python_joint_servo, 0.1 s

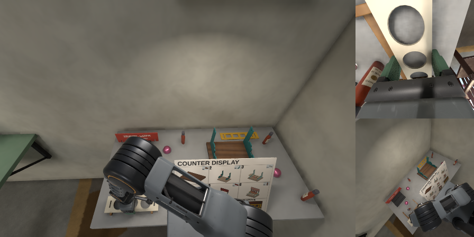R joints -65 56 107 1 17 154, 233 375 802, -1 0 -100, -100 0 1, 71. Torso joints 592. Base. Camera 19 164 1620, 68 -2 -73, -3 -100 0
arm.servo_j([-1.134, 0.977, 1.867, 0.022, 0.296, 2.684])
arm.gripper.move(0.071)
torso.move(0.592)
base.move(0.000, 0.000, 0.000)

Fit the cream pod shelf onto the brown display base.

arm.servo_j([-1.133, 0.925, 1.895, 0.020, 0.319, 2.685])
arm.gripper.move(0.061)
